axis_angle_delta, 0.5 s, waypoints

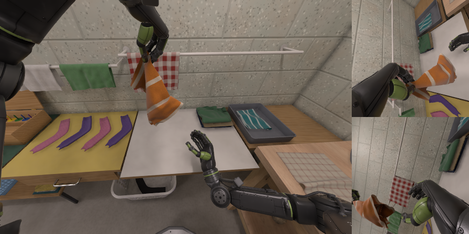R 423 -68 217, 42 76 50, 88 -48 0, 53, tips 15 13 124, 21 80 125, 4 81 125, -13 81 122, -27 83 109. L 481 84 507, 26 42 -87, -66 73 15, 0, tips 16 -43 122, 22 -58 126, 5 -59 124, -13 -53 121, -28 -54 110. Base. Head 0 40. Camera 108 -1 599, 76 0 -65, 0 -100 0

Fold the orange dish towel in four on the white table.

right position: -0.8 2.6 -1.6; rotation: 0.81 -0.47 -0.35 12.9; gripper: 5.0; thumb: 0.0 0.1 0.0; index: 0.0 -0.1 0.0; middle: 0.0 0.0 0.0; ring: 0.0 -0.1 0.0; little: 0.0 0.1 0.0
left position: 0.2 -0.6 1.0; rotation: -0.23 0.13 0.96 9.7; gripper: 0.0; thumb: 0.1 -1.6 -0.7; index: -0.1 1.3 -0.5; middle: 0.0 0.5 -0.2; ring: 0.0 0.0 0.0; little: 0.0 0.0 0.0
base: 0.0 -0.1 0.1
